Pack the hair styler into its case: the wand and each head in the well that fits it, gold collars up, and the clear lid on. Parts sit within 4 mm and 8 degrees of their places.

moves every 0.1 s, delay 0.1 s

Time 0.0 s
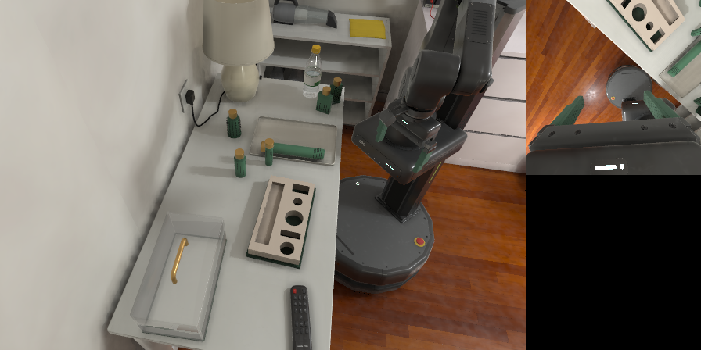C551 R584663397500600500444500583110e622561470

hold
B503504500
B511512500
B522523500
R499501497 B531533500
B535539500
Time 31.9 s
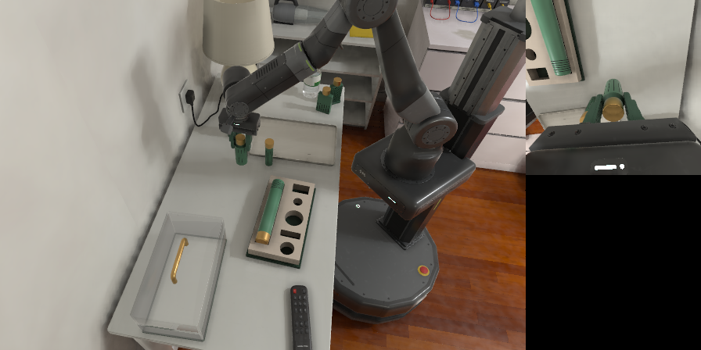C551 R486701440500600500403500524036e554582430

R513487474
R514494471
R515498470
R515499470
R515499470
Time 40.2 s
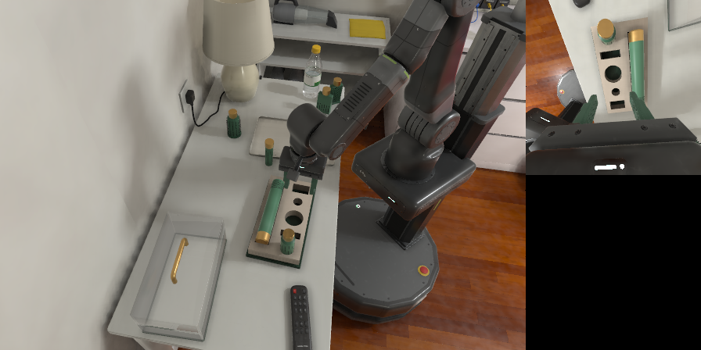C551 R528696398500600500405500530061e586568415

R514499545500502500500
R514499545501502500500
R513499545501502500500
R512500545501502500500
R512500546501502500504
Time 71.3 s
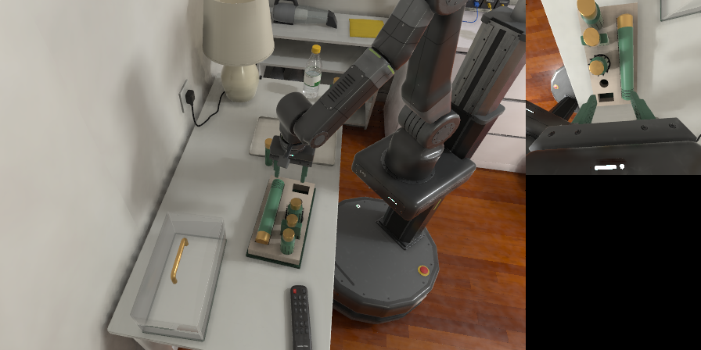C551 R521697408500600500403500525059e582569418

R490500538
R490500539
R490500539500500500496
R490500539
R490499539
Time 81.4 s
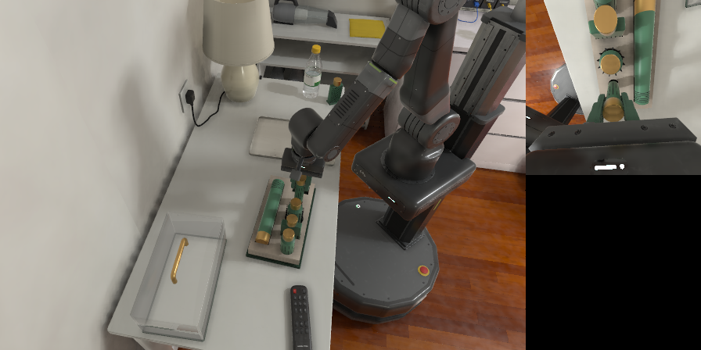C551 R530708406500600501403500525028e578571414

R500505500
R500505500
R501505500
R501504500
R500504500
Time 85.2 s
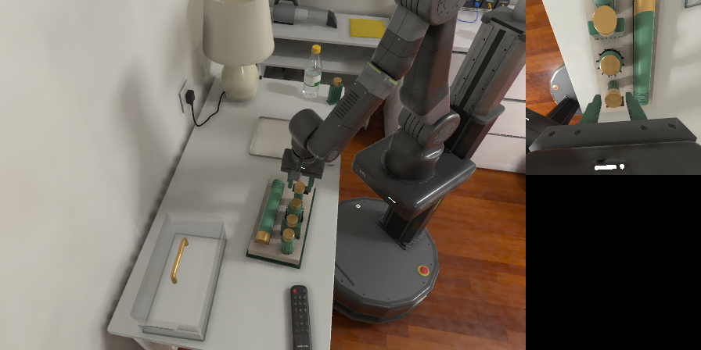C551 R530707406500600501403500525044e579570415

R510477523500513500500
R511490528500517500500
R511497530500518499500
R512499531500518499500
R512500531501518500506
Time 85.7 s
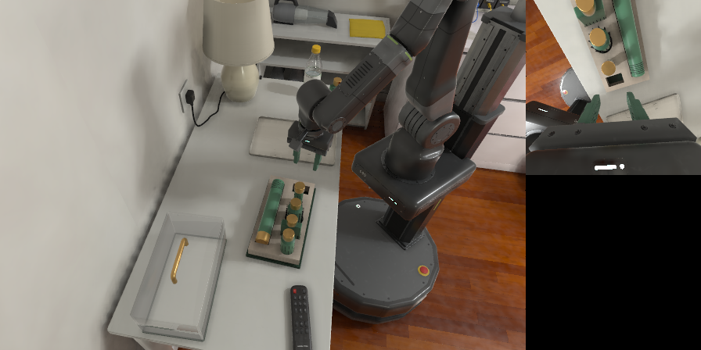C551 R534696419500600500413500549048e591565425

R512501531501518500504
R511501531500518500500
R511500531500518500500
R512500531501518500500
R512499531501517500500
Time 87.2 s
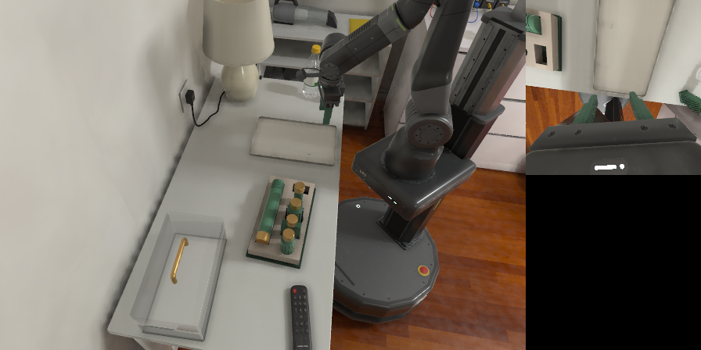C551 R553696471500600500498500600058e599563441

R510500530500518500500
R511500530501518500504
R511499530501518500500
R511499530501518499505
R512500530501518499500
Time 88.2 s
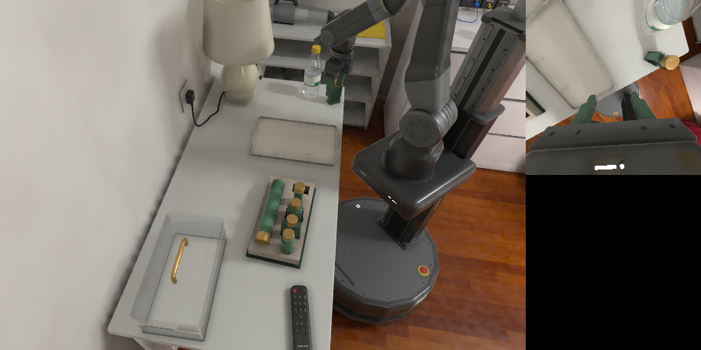C551 R565696505500600499562501578063e595565455

R512500529501518499500
R512500530500518500505
R511501531500518500500
R510504533501517500500
R509507531501513500500
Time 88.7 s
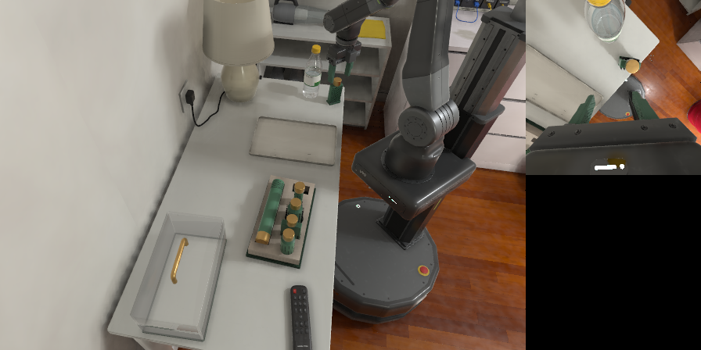C551 R571696522500600499585501553068e594568466

R507510526500510500500
R504510520501507499500
R502507514501504499500
R501503506
R500501501
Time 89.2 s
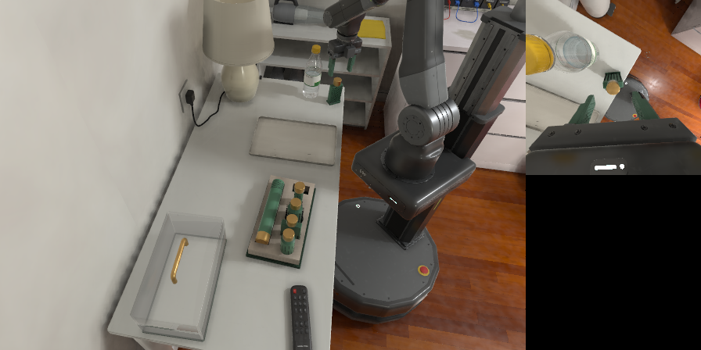C551 R575701535501600499593500537068e591573477

hold
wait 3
R500499498
R499499497
hold
hold
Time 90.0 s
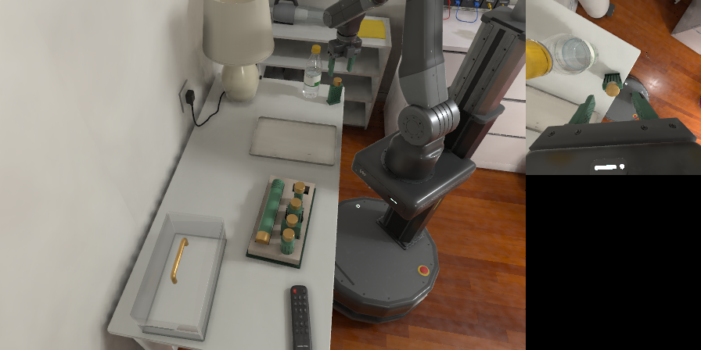C551 R574701536501600499593500537068e591573477

hold
R500503499
R500507499500501500503
R500511499
R500514499500500501497
R500517499
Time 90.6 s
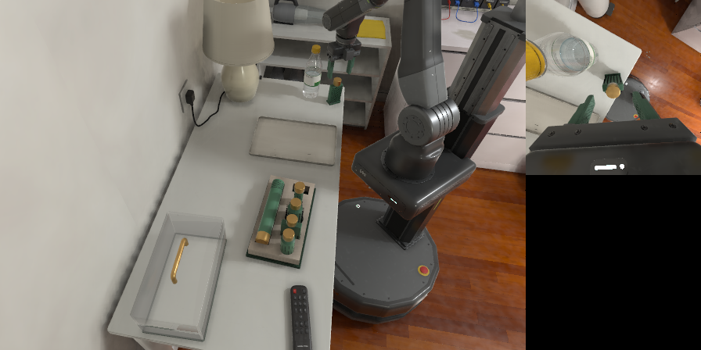C551 R574704536501600499593500536071e590574479

R500519499500500500493
R500520499
R499519499
R500517498
R500513498
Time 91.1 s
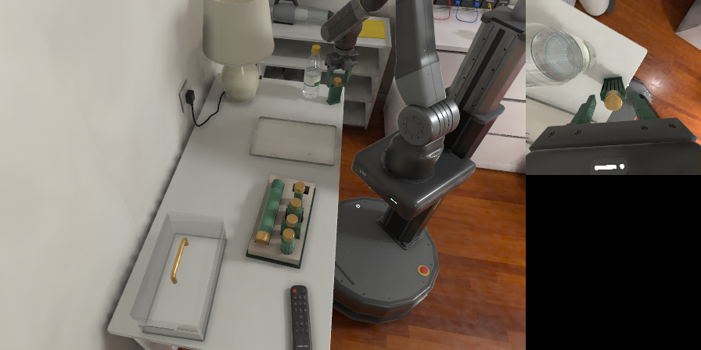C551 R574715536500600499593500536064e586579486

R500510499501500500503
R500507499
R500503499
hold
R500499499500500500496
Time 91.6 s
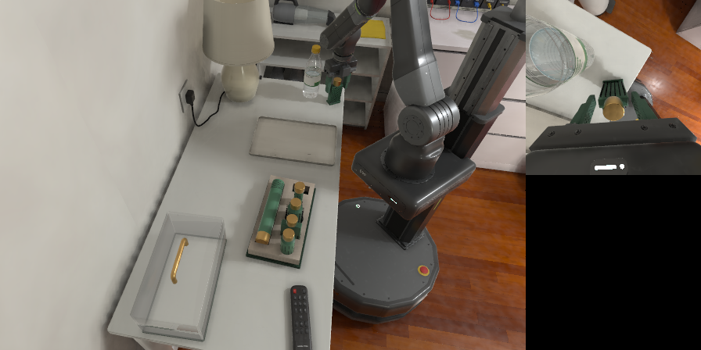C551 R574720535500600500593500536067e584582489

hold
hold
R500500499500500500506
hold
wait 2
R500499499500500500460
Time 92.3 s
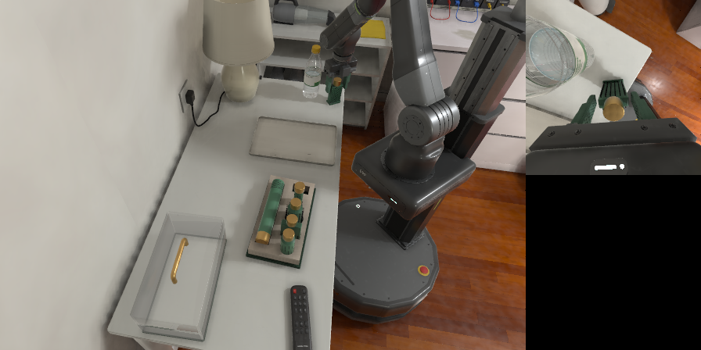C551 R574720535500600499593500536063e584582489

R500499499500500500460
R500499499500500500490
R500499499500500500490
R500499499500500500490
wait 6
R500493499
R500484499
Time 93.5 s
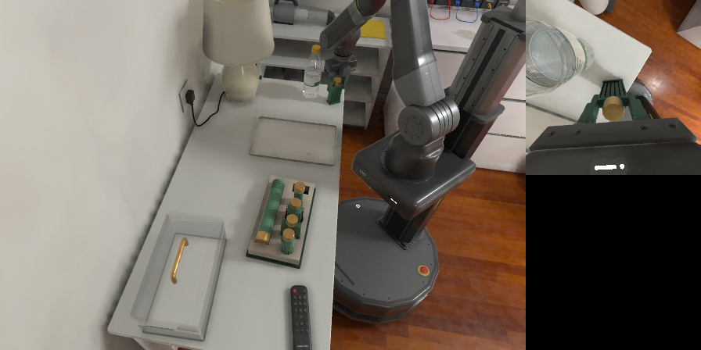C551 R574720535500600499593500536049e584582489

R500474498
R499468496
R497465490500496500500
R496466484500492500500
R494476477500488500500
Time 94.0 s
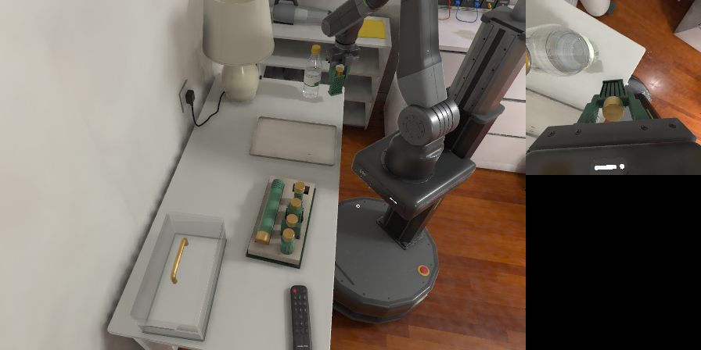C551 R574706534500600499592500538049e589574479

R491489472500484500500
R490497470500481500500
R490499470500481500500
R490499470500482500500
R490499471500482500500
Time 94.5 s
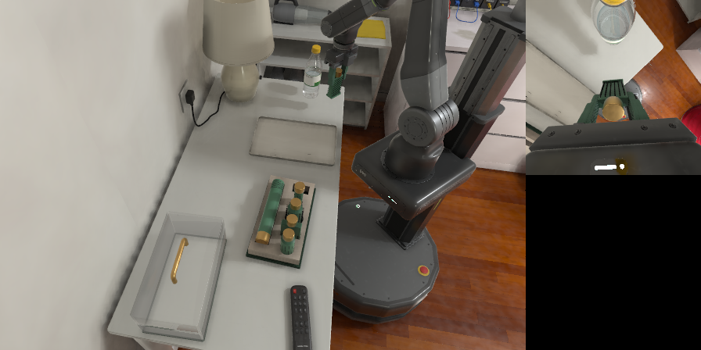C551 R569700519501600500577500564049e592569466

R490500471500481500500
R490500471499481500500
R490499471499482500500
R490499471500482501500
R491499471500482501500
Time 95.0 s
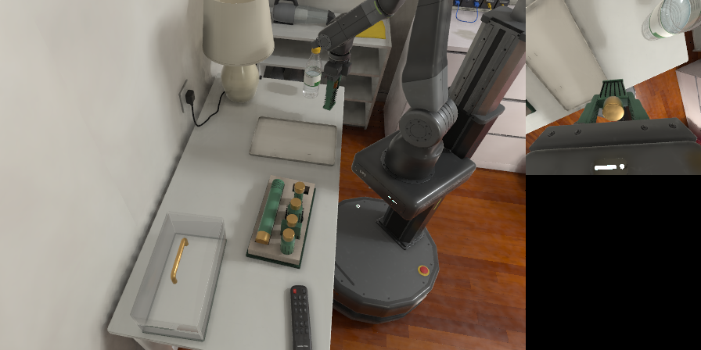C551 R563700504501600500549500587049e592567457

R490500471500482500500
R489500472500482500500
R490500472499482500500
R491500471499482500500
R491499471500481500500
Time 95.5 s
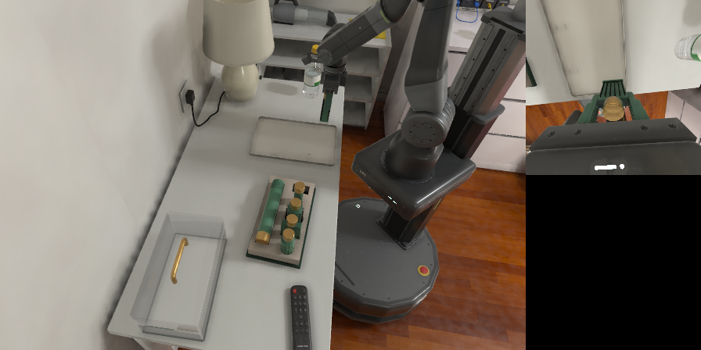C551 R557700488501600500517500599049e592565449

R491499471500481501500
R491499471499482501500
R491500471499482500500
R490500471500482500500
R490500471500482500500
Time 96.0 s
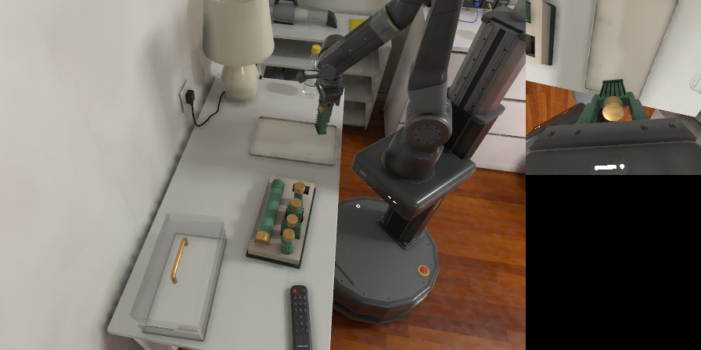C551 R552700472501600500481500598049e593564442

R490500471499482500500
R490500472499482500500
R491500472500481500500
R491499472500481501500
R491499472499482501500
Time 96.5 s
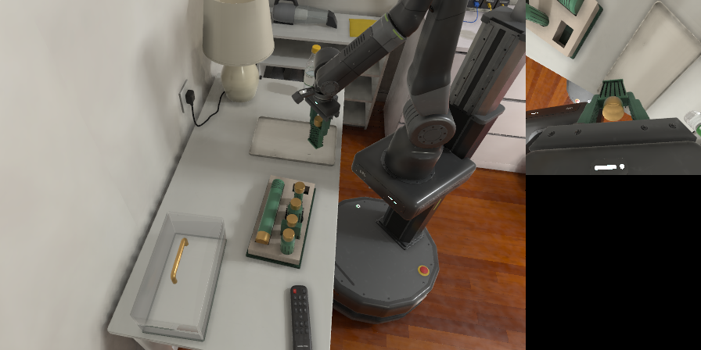C551 R546700457501600501448500585049e593564437

R491500472499482500500
R490500472500482500500
R490499471500482500500
R490499471499482500500
R490500472499482500500
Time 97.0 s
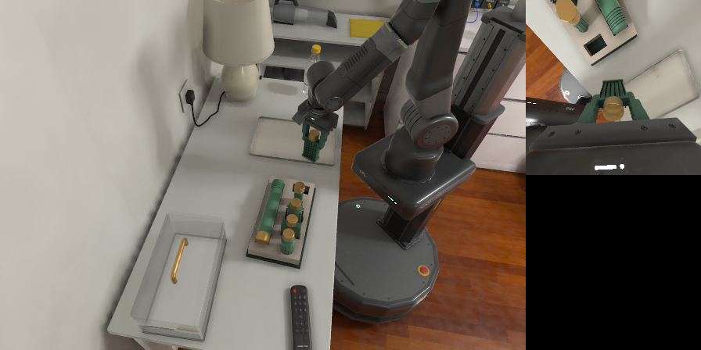C551 R541700441500600501422499562049e591564432

R490501472499481500500
R490501471500481500500
R491503472500483500500
R492509475499488500500
R493514480499492500500
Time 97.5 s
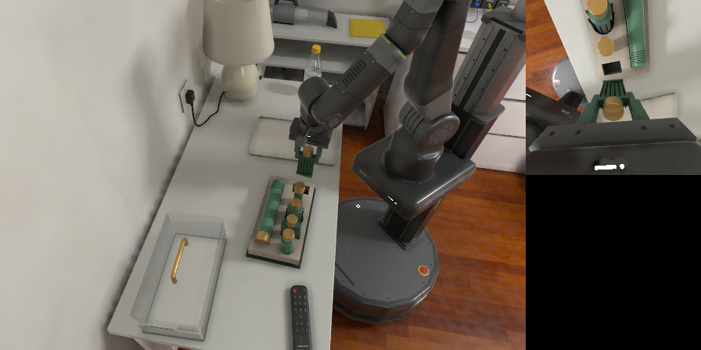C551 R535701426500600501405500531049e587566425

R495515486
R498512491
R499506496
hold
hold
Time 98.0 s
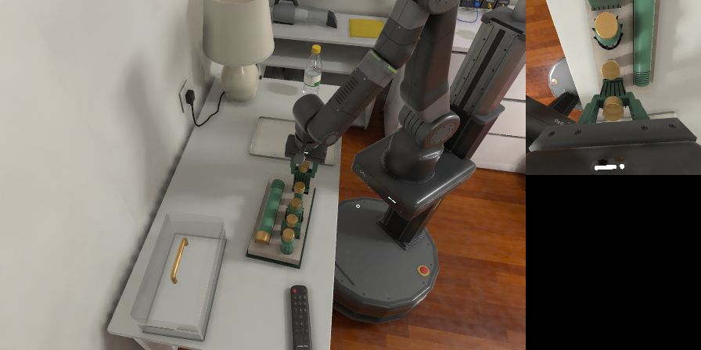C551 R533708419500600501403500524049e579569420

hold
R501499500
hold
R502499501
hold
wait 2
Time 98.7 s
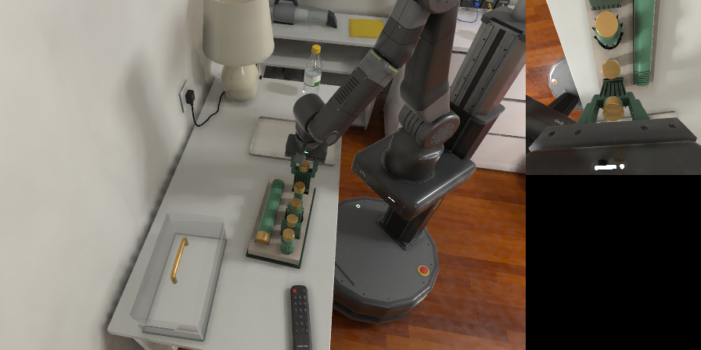C551 R533707419500600500403500525049e580569420

R500501500
R500503500
R501505500
R501505500
R501505500
R501505501
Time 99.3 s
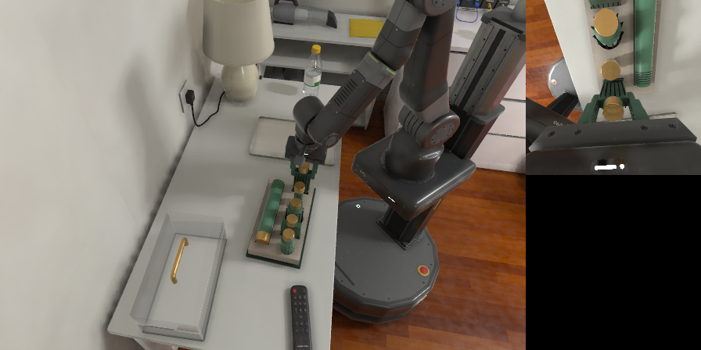C551 R533709419500600500403500525049e578570419

R501505501
R500505500
R501505500
R501505500
R501505500
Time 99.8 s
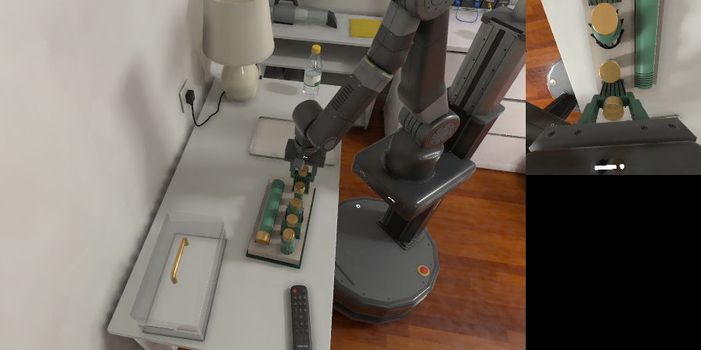C551 R533713419500600500403500525049e575571418

R501504500
R501504500
R501505500
R501505500
R500505500
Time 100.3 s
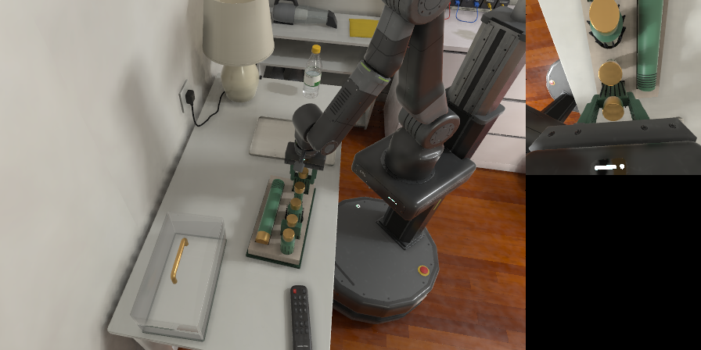C551 R533716419500600500403500525049e572573417

R500504500
R501504500
R501499500
hold
hold
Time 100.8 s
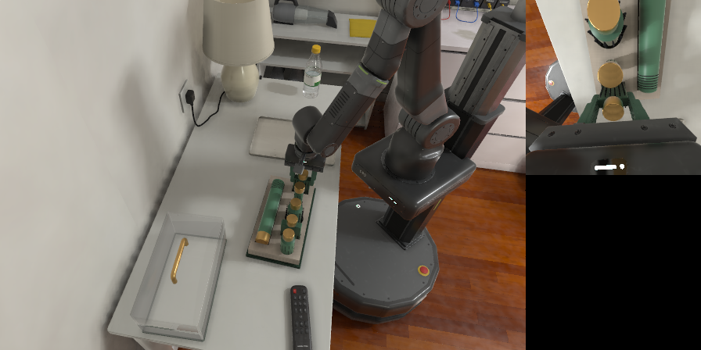C551 R533717419500600500403500525049e570574416

hold
hold
hold
R501500500500500500514
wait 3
R500500500
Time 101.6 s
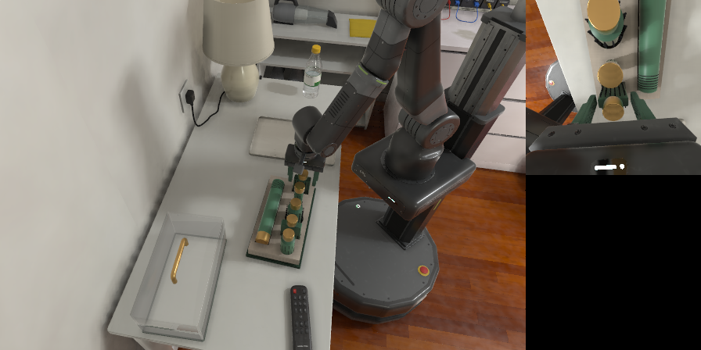C551 R533717419500600500403500525063e570574416

hold
hold
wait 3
R501492501
R501483501
R501474500
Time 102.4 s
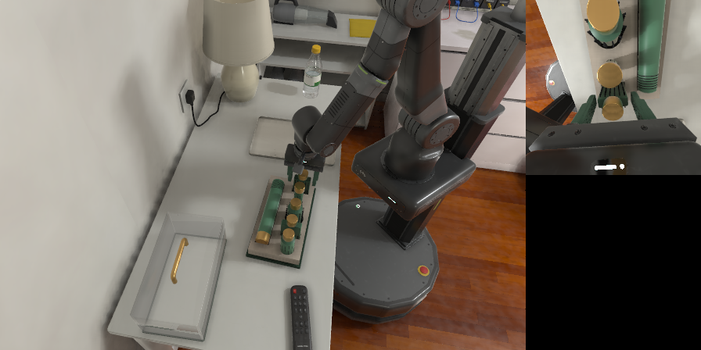C551 R533716419501600500403500525063e571573417

R501468499
R498462497
R492461493500500500503
R483470485500499500500
R475482476500499500496
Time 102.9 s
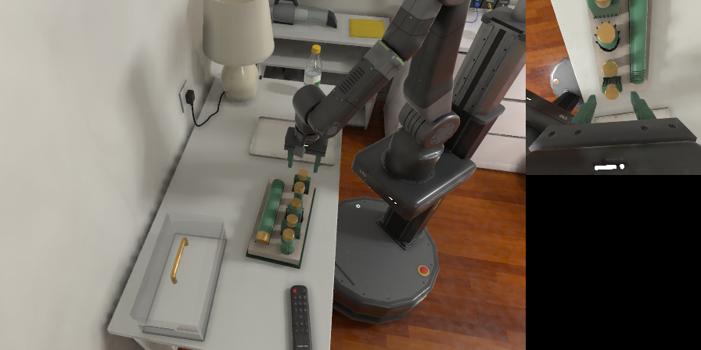C551 R531698418500600500403500525063e587566423

R470491472500499500500
R468495471500498500493
R468497471
R468497470500499500500
R468497470
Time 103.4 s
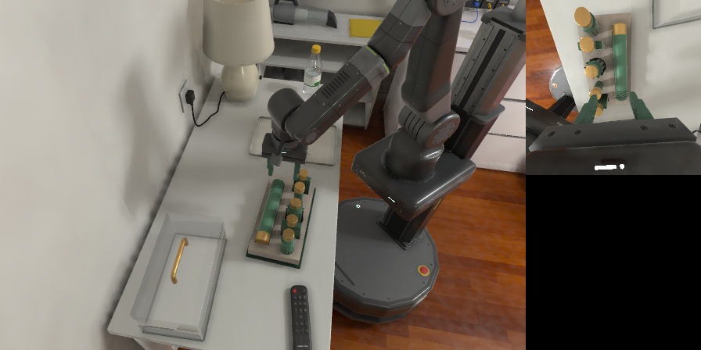C551 R515692403500600501402500522057e580570417

R468497470500499501496
R468497470500498501500
R468497470
R468497471499499500500
R469497472499498500496
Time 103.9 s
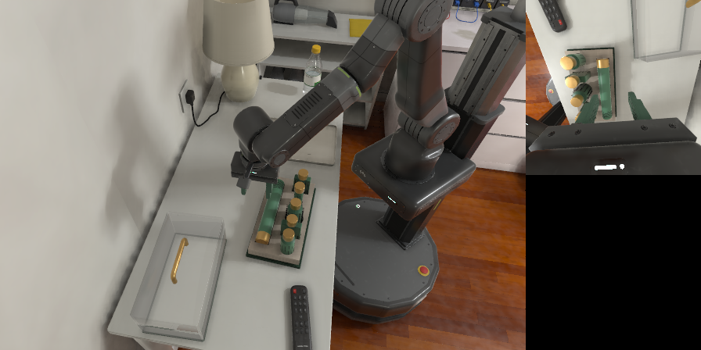C551 R497691386500600501402500520053e568577407

R469497472
R468497471500499501500
R468497471500499501500
R468497471500499500497
R468496471499498500500
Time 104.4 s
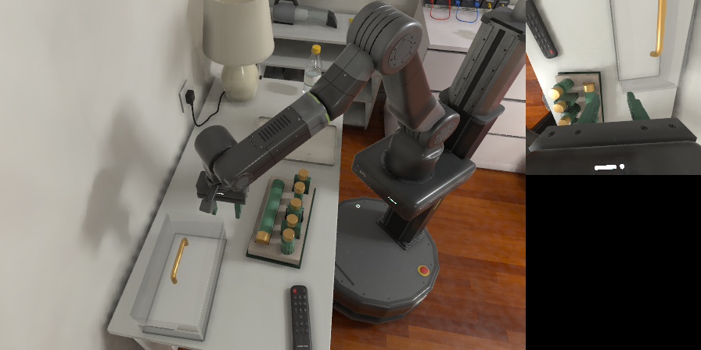C551 R479690370500600501402500517049e556588398

R468497471
R469497471500499501500
R470499471500499501500
R473504475
R478508481499499500503
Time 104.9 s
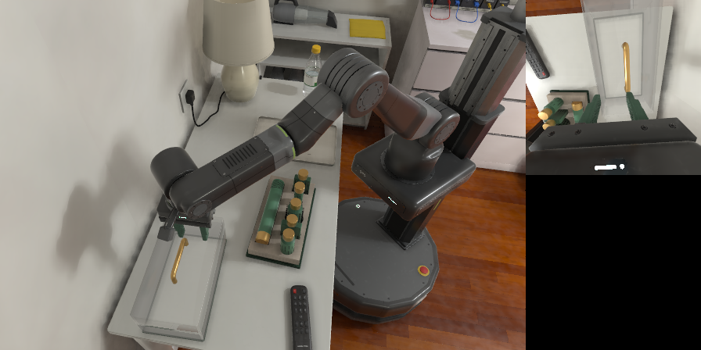C551 R461688354500600501401500515046e544606388

R485508487
R490507492
R495504496500500501495
hold
hold
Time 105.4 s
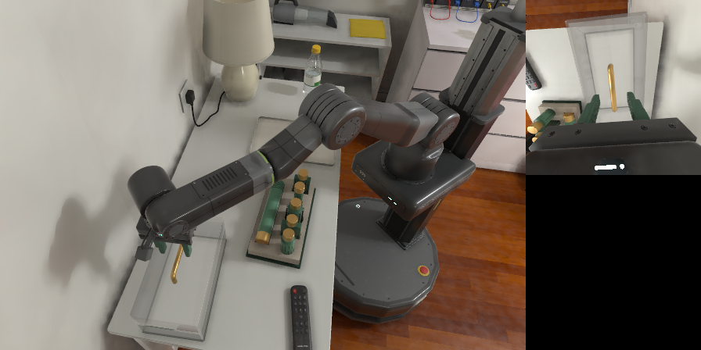C551 R452692347500600501401500514049e537620383

hold
hold
hold
R502501500500500500497
R502504500500500500491
R502508501
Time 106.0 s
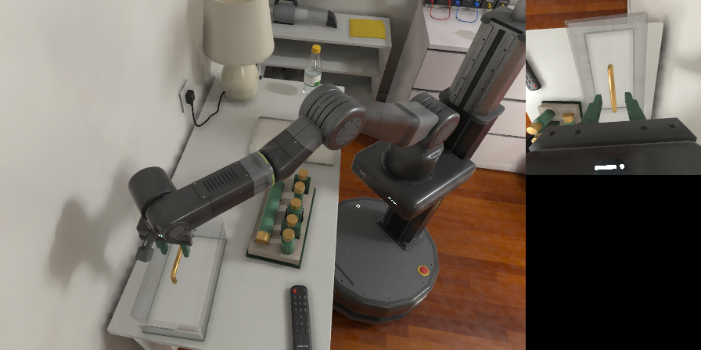C551 R453693347500600501401500514035e537620382

R502510501500500500496
R501512501
R501513500
R501512501
R501509501500500500497
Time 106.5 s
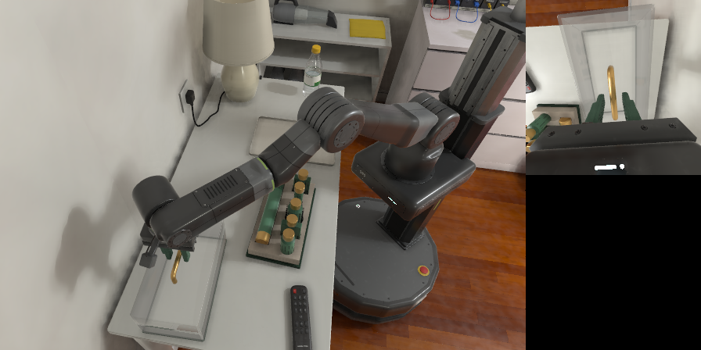C551 R453700347500600501401500514031e536621382

R501506500500500500507
R501504500
hold
R501500501
hold
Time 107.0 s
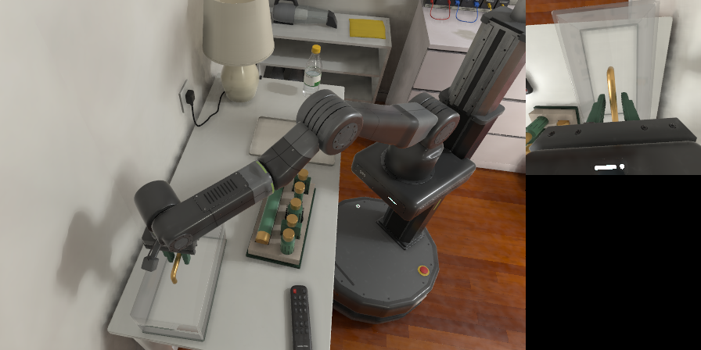C551 R453703347500600501401500514028e536622382

hold
hold
hold
R501499500500500500472
hold
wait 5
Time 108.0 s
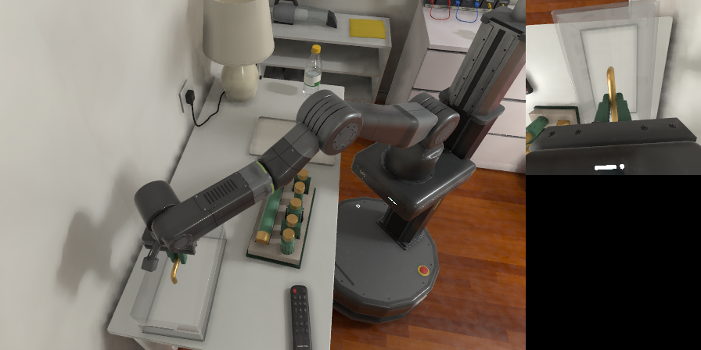C551 R453703347500600501401500514011e536622382

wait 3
R501494501
R501489501
R501480501
R502475502
R505470504
R507469505
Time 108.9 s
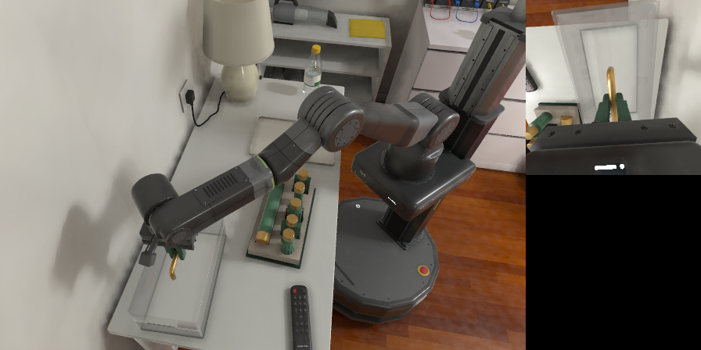C551 R453696347501600501401500514011e537620382

R510470507
R512473508
R514474509
R516475511
R518477513
